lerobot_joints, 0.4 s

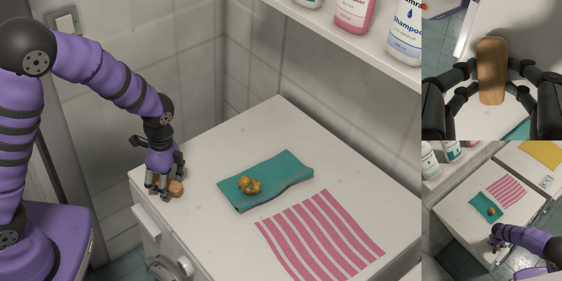R joints -43 20 3 125 -2 35 -26, 328 269 27, 0 0 -100, 29 96 0, 33, tips 19 -24 147, 18 26 147, -18 25 147, -18 -25 147. Torso joints 491. Camera 571 -465 941, -12 70 -71, 99 15 -2
{"j1.pos": -43.0, "j2.pos": 19.5, "j3.pos": 2.6, "j4.pos": 125.3, "j5.pos": -1.7, "j6.pos": 35.3, "j7.pos": -26.2, "grip.pos": 26, "thumb_x.pos": 18.7, "thumb_y.pos": -23.6, "thumb_z.pos": 147.2, "index_x.pos": 18.4, "index_y.pos": 25.6, "index_z.pos": 147.4, "middle_x.pos": -18.4, "middle_y.pos": 24.5, "middle_z.pos": 147.1, "ring_x.pos": -18.4, "ring_y.pos": -25.0, "ring_z.pos": 147.1, "t1.pos": 491.1}

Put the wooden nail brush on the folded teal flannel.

{"j1.pos": -43.1, "j2.pos": 19.6, "j3.pos": 2.6, "j4.pos": 125.3, "j5.pos": -1.7, "j6.pos": 35.3, "j7.pos": -26.2, "grip.pos": 12, "thumb_x.pos": 18.7, "thumb_y.pos": -8.9, "thumb_z.pos": 141.6, "index_x.pos": 18.4, "index_y.pos": 4.8, "index_z.pos": 139.8, "middle_x.pos": -18.4, "middle_y.pos": 4.9, "middle_z.pos": 139.3, "ring_x.pos": -18.4, "ring_y.pos": -4.9, "ring_z.pos": 139.6, "t1.pos": 491.1}
